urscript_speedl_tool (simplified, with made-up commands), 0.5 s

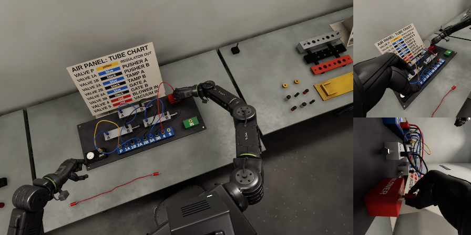R -17 1138 561, -62 62 49, -75 -29 -59, 4, tips 10 28 105, 13 51 106, 5 38 53, -9 36 47, -18 35 43. L -334 840 104, 42 91 -1, -1 0 -100, 14, tips 13 -21 104, 13 -58 105, 5 -37 62, -8 -34 56, -18 -33 50. Base. Camera 1220, -1 94 35, 100 1 0

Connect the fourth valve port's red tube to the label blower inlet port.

right: speedl(in_tool([0.000, 0.000, 0.000, 0.00, 0.00, 0.00]), a=5)
right: rq_move(212)
right: set_thumb([0.001, -0.021, 0.000])
right: set_index([-0.002, 0.017, 0.000])
right: set_middle([0.000, 0.001, 0.003])
right: set_ring([0.000, -0.001, 0.005])
right: set_little([-0.001, -0.001, 0.004])
left: speedl(in_tool([0.001, 0.000, 0.000, 0.00, 0.00, 0.00]), a=5)
left: rq_move(211)
left: set_thumb([0.000, 0.000, 0.000])
left: set_index([0.000, 0.000, 0.000])
left: set_middle([0.000, 0.000, 0.000])
left: set_ring([0.000, 0.000, 0.000])
left: set_little([0.000, 0.000, 0.000])
set_base([0.000, 0.000, 0.000])
